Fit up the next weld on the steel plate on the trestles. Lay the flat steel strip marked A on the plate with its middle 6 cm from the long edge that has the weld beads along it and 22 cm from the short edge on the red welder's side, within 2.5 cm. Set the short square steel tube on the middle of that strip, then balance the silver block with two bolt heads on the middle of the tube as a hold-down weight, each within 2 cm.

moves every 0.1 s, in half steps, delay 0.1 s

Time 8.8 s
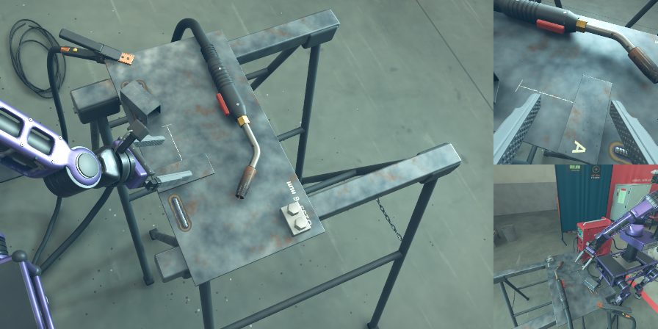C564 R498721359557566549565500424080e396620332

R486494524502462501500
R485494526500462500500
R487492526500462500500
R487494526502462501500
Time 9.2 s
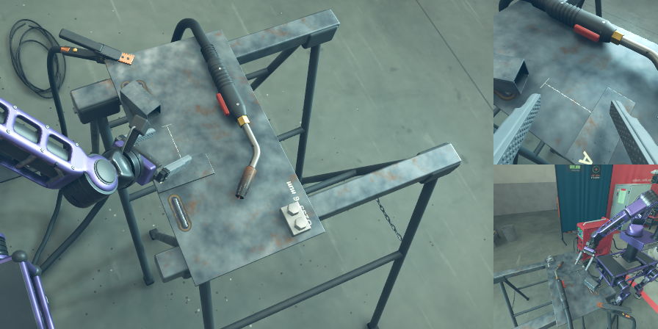C564 R495719365541566563583500445080e403619329

R487494523502462501500
R484492523500462500500e528512494
R486492524500462500500e525516497
R486494524499462502500e528518497
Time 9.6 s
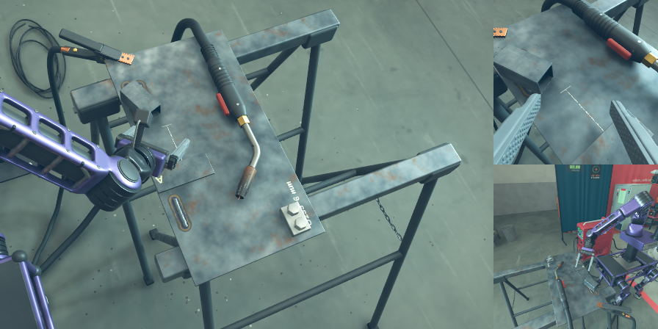C564 R492717370523566572595500470080e409620326

R487494523499464502500e529520495
R486492524502464501500e529522495
R486494524502462501500
R486494524500462500500
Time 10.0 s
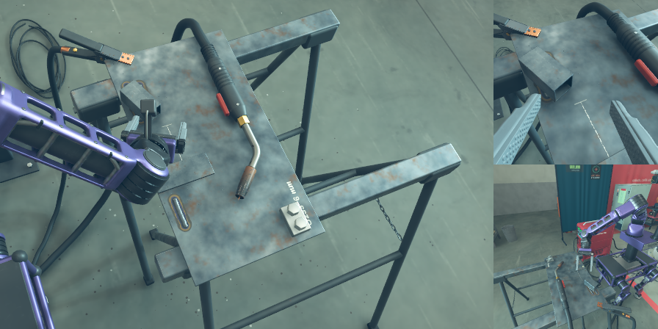C564 R490716375502566575600500497080e415625326

R486494524500462500500
R485494522500462500500
R485492522502464501500
R487492523502464501500
